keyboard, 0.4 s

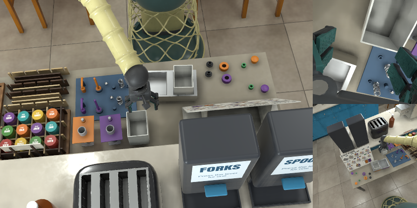R -129 1343 680, 1 100 0, -100 1 -8, 94. Camera 2289, -5 89 45, 100 5 0

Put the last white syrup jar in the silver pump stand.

> a29 r2 s30 q1
